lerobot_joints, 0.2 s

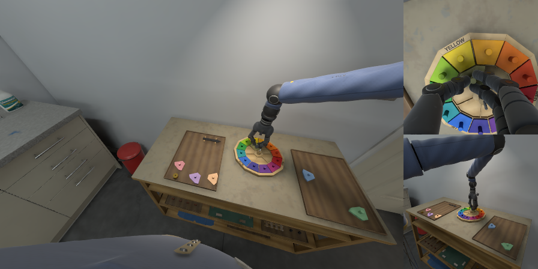R joints 106 22 -126 96 -59 11 -96, 798 -103 51, 0 0 -100, -21 -98 0, 0, tips 0 -11 176, 15 12 178, -15 8 177. Torso joints 710. Base. Camera 134 24 708, 66 25 -70, 35 -94 0
{"j1.pos": 105.8, "j2.pos": 22.2, "j3.pos": -125.9, "j4.pos": 96.1, "j5.pos": -58.9, "j6.pos": 11.2, "j7.pos": -95.7, "grip.pos": 0, "thumb_x.pos": 0.0, "thumb_y.pos": -11.5, "thumb_z.pos": 175.8, "index_x.pos": 15.2, "index_y.pos": 12.4, "index_z.pos": 177.7, "middle_x.pos": -15.2, "middle_y.pos": 7.6, "middle_z.pos": 176.7, "t1.pos": 709.6, "forward.pos": 0.0, "left.pos": 0.0, "turn_left.pos": 0.0}

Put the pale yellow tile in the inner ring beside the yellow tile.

{"j1.pos": 105.6, "j2.pos": 22.2, "j3.pos": -125.9, "j4.pos": 96.1, "j5.pos": -58.8, "j6.pos": 11.0, "j7.pos": -95.7, "grip.pos": 0, "thumb_x.pos": 0.0, "thumb_y.pos": -9.5, "thumb_z.pos": 175.0, "index_x.pos": 15.2, "index_y.pos": 9.3, "index_z.pos": 176.6, "middle_x.pos": -15.2, "middle_y.pos": 7.5, "middle_z.pos": 177.0, "t1.pos": 709.6, "forward.pos": 0.0, "left.pos": 0.0, "turn_left.pos": 0.0}
